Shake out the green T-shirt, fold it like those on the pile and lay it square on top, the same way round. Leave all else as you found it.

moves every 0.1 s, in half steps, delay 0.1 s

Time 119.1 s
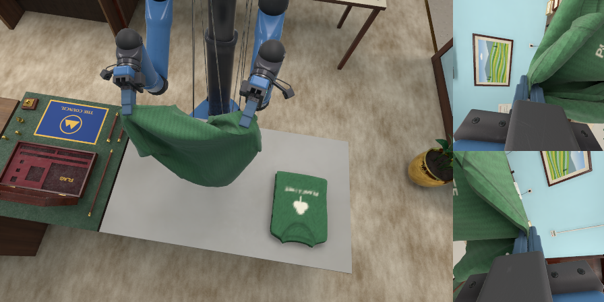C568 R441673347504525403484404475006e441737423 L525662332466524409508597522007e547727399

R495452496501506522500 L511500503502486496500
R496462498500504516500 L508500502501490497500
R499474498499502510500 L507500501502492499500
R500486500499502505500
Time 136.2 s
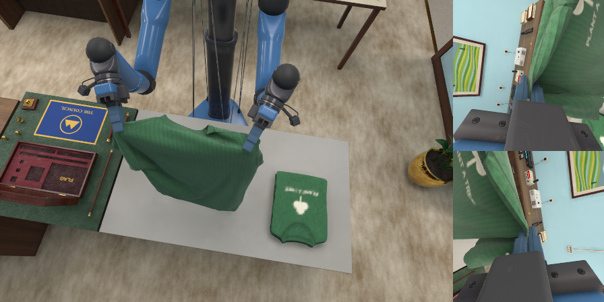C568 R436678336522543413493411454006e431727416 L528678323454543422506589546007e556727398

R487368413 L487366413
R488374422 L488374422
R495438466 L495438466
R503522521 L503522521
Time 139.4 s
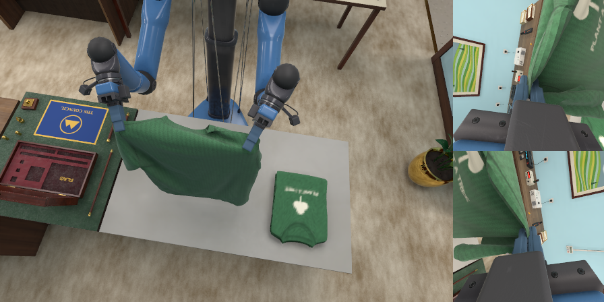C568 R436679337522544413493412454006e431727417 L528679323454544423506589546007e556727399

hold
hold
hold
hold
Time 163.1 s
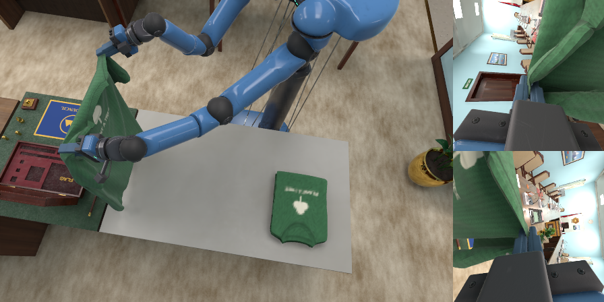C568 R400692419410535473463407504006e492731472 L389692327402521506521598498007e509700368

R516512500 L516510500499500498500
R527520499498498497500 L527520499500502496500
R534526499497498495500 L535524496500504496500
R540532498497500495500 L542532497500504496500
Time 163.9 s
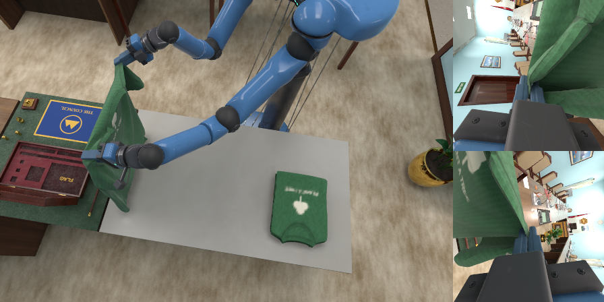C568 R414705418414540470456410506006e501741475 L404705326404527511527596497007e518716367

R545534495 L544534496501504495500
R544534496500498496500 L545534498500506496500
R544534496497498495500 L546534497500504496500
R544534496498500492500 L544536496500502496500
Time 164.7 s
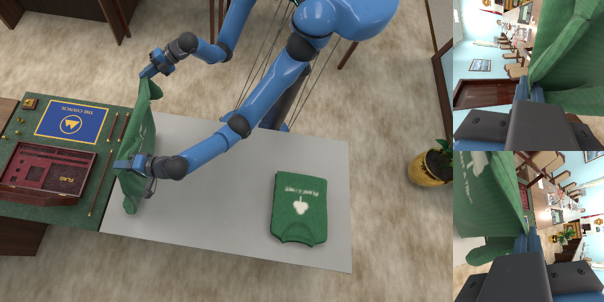C568 R434721416419548467447415507006e514750481 L423721324407535515534594496007e530730368

R542536497500498491500 L544538496500502496500
R541538495498498492500 L541536495500502496500
R543538494497500490500 L541536495501502493500
R544536496497498490500 L542536497
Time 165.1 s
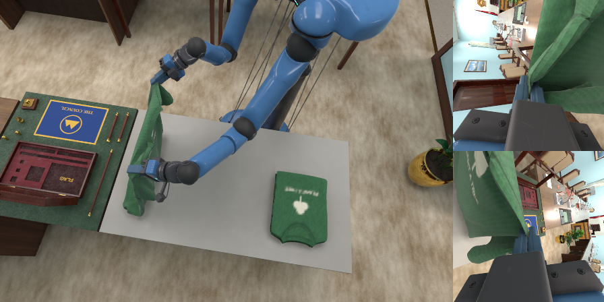C568 R443730415423553465441419508005e520754484 L432729323409539516538592496007e535735369

R542538497499498489500 L544538496500502496500
R544538496499498489500 L542538497499502494500
R544536496499500489500 L542536497499502494500
R544538496498500488500 L543536494500502496500
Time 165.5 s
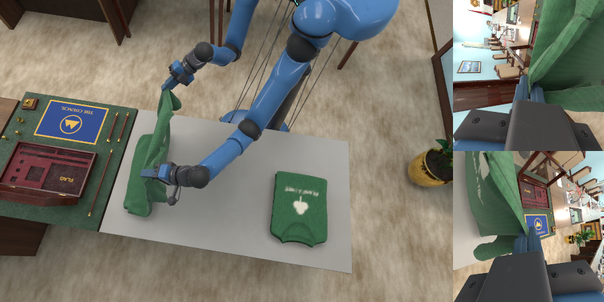C568 R453738414427558464435424508005e525757488 L442738322411542517542591495007e541740370

R543538494498498488500 L543538494500500496500
R543538494498498488500 L541536495500500496500
R542536497496498489500 L542536497500502496500
R544538496496498489500 L542538497499502494500
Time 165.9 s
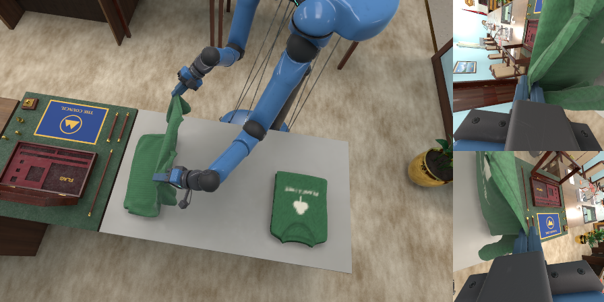C568 R461746413433563462429430509005e528758490 L450745321412545518544589495007e546743372

R544538496499500489500 L541536495499500494500
R539534496499500489500 L539534496500500496500
R535530496499498489500 L535530496500500496500
R527524499498498492500 L526522497
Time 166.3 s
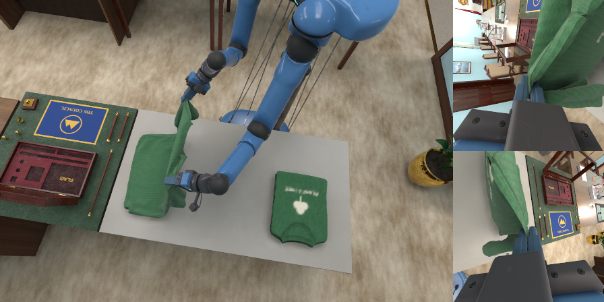C568 R471755412439568460423437509005e533761495 L460754320414548518548587494007e552748374

R520514498 L517514497501500497500
R509506500499500498500 L509508500
R503502501
hold
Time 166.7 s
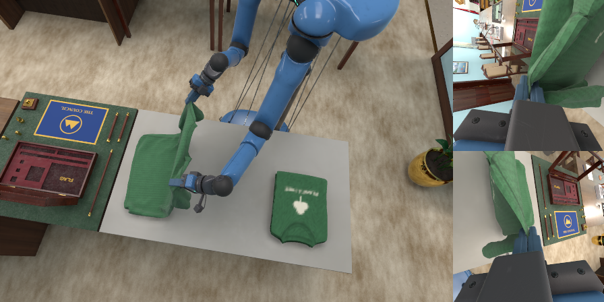C568 R473757411440569459422438509005e534761497 L462756319415549518549587495007e553748375

hold
hold
hold
hold
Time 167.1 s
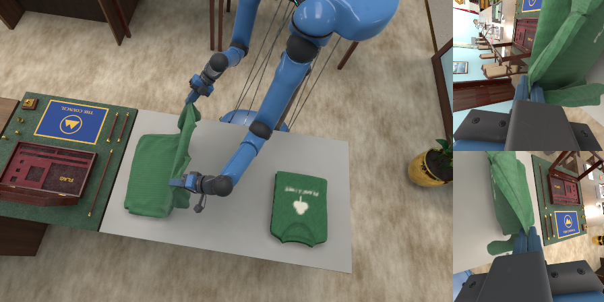C568 R473757411440569459422438509005e534761497 L462757319415549518549587495007e553748375

hold
hold
hold
hold
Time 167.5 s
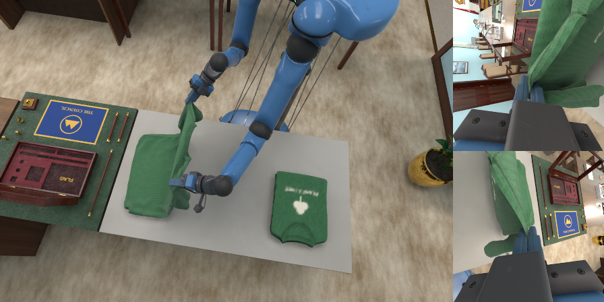C568 R473757411440569459422438509005e534761497 L462756319415549518549587494007e553748375

hold
hold
hold
hold
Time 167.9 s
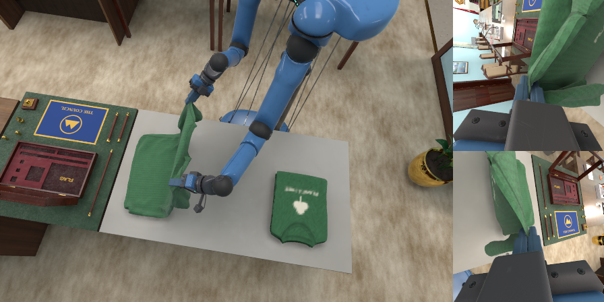C568 R473757411440569459422438509005e534761497 L462756319415549518549587494007e553748375

hold
hold
hold
hold
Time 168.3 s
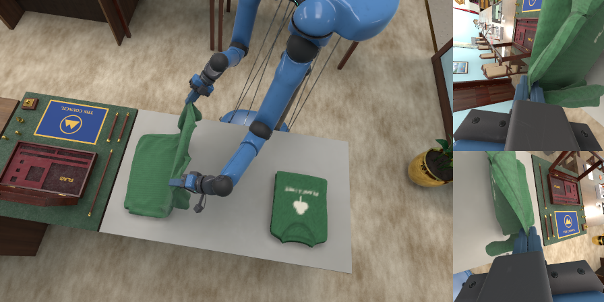C568 R473757411440569459422438509005e534761497 L462756319415549518549587494007e553748375

hold
hold
hold
hold
hold
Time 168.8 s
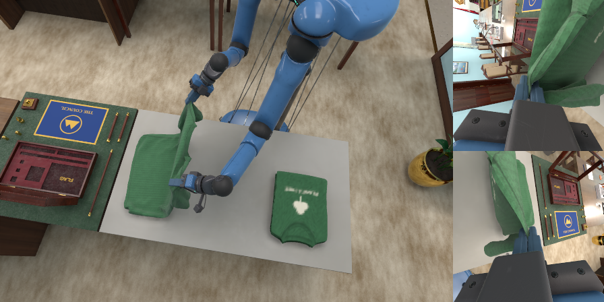C568 R473757411440569459422438509005e534761497 L462756319415549518549587494007e553748375

hold
hold
hold
hold
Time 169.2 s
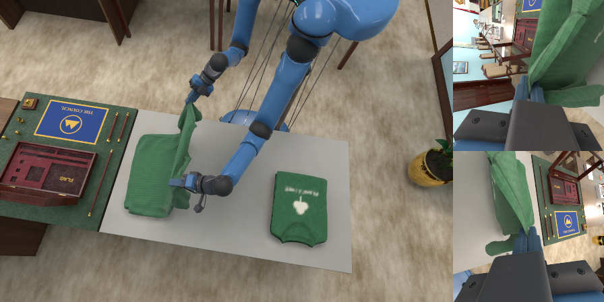C568 R473757411440569459422438509005e534761497 L462756319415549518549587494007e553748375

R494492501 L494490501
R485482502501500502500 L488482502499502503500
R476472502501502506500 L479472503
R470464503503504510500 L469462502500500504500
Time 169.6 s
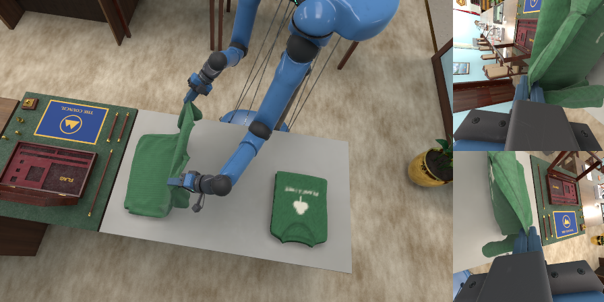C568 R470754412439568460423436509005e532760495 L459753320414548519548587494007e551747373

R465456504503504510500 L463456503500500504500
R462454506502502512500 L462454506500500504500
R457452506502502512500 L460452507499500507500
R458452508502504512500 L460452507499502507500
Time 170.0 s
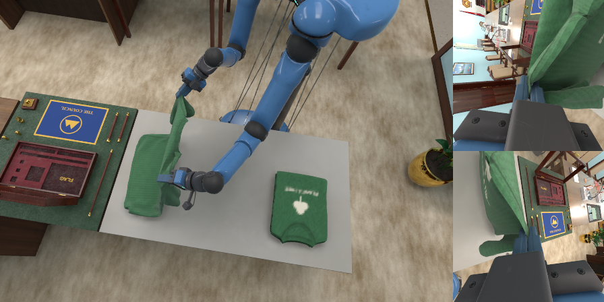C568 R462744412432563463429430509005e528758489 L451743321412545519544589494007e546743371

R458452508502504512500 L458452508501502506500
R458452508502504512500 L459454505501500506500
R458454508502504512500 L457456506499500505500
R458454508502502512500 L457456506499500505500
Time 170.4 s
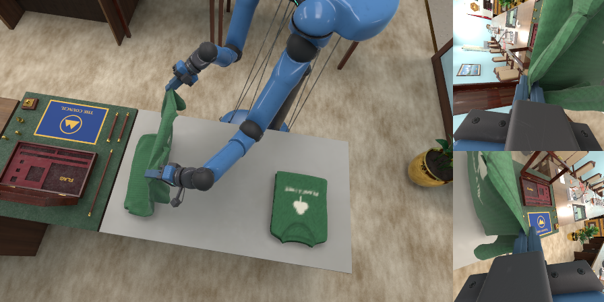C568 R452733414426558466436424510005e524755484 L441733322411541520540591494007e540738369

R458454508502502512500 L457456509499500507500
R459454509501504511500 L457456509
R459454509503502510500 L457458509500500504500
R458454508502502508500 L457458509501498506500
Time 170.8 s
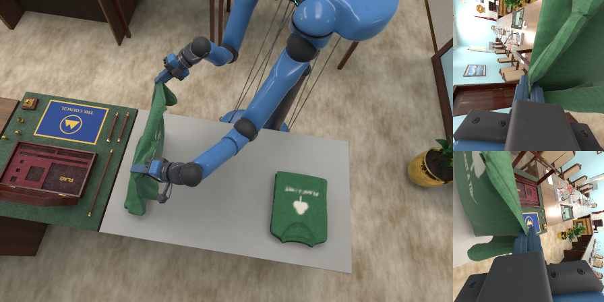C568 R444724415421553468442419509005e520752481 L432725323410538520537593494007e535734367

R458456510502502508500 L457458509500498504500
R459456512502502508500 L455458510499498505500
R459456512500502509500 L453460511
R457456513502502508500 L454460512500498504500
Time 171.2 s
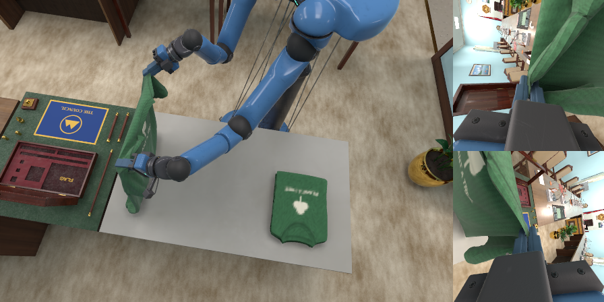C568 R433714418417548471448415509005e512747477 L420715326408534519534594494007e527726366

R457456513502500508500 L455460514500498504500
R457458513502500508500 L453462515500498504500
R457458513502502508500 L452464513499498505500
R456460516502502508500 L452466513499498505500
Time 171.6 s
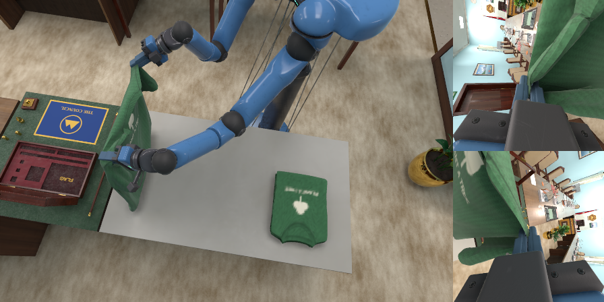C568 R423704421415544472453412507005e504742474 L410706329407531518530595495007e520719367

R456460516500502509500 L453466515500498504500
R457462518500502509500 L453466518500498504500
R456462520502502508500 L452468520500498504500
R457462522501502506500 L454470524500498504500
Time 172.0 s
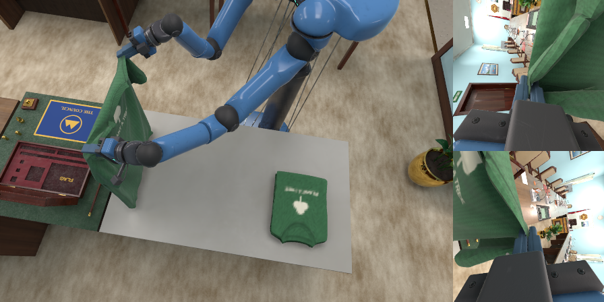C568 R414697424412539474458410507005e500739474 L400700332406528517528596495007e516712368

R460466523501504506500 L457474522500498504500
R464470522501504506500 L462478522500498504500
R473478518503502505500 L470482517500498504500
R484484512 L481486511
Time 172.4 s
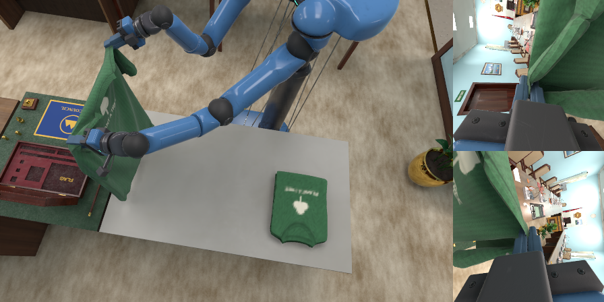C568 R404690429410536476462408506005e492733474 L390695337404525516525597496007e509704371

R494492506 L493492504
hold
R502498499
hold
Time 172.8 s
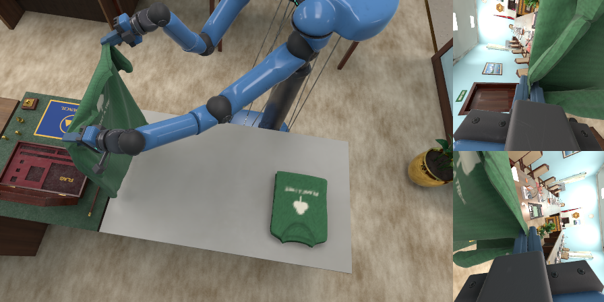C568 R403689429410536477462408506005e492733474 L389694337404525516524597496007e508703371

hold
L501498502498500501500
hold
hold
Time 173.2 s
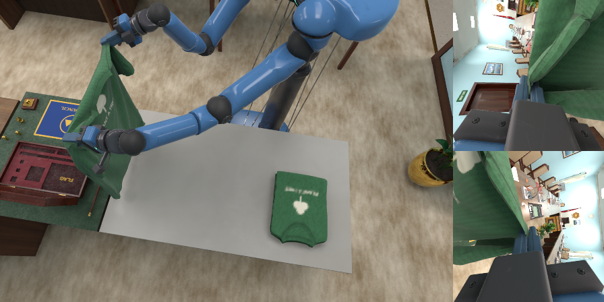C568 R403689429410536477462408506005e491733474 L389694337404525516524597495007e509703371

hold
hold
hold
hold
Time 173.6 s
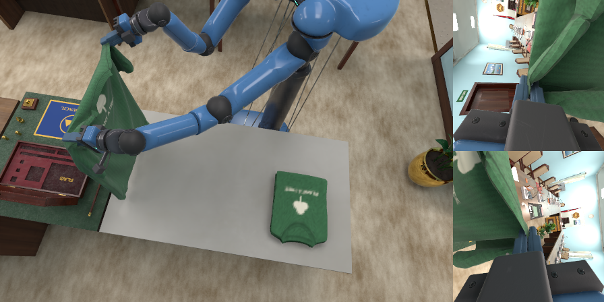C568 R403689429410536477462408506005e491733474 L389694337404525516524597495007e509703371

hold
hold
L500498500
hold
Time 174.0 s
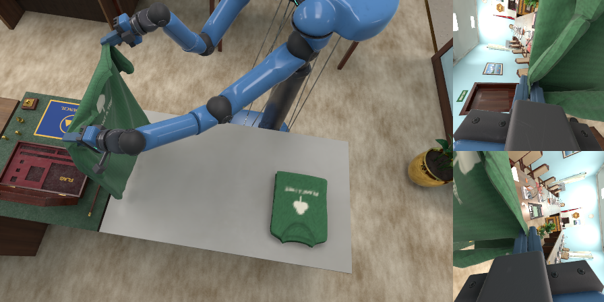C568 R403689429410536477462408506005e491733474 L388694337404525516524597496007e508703371

hold
hold
hold
hold
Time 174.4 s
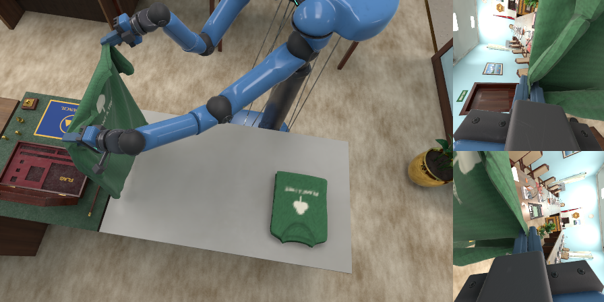C568 R403689429410536477462408506005e491733474 L388694337404525516524597496007e508703371

hold
hold
hold
hold
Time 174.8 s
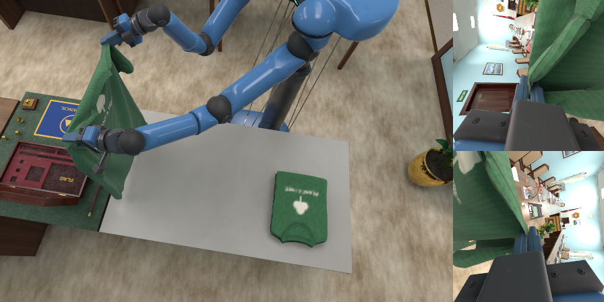C568 R403689429410536477462408506005e491733474 L388694337404525516524597496007e508703371

hold
hold
hold
hold
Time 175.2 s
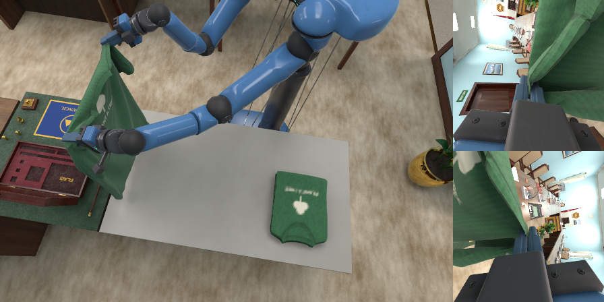C568 R403689429410536477462408506005e491733474 L388694337404525516524597496007e508703371

hold
hold
hold
hold
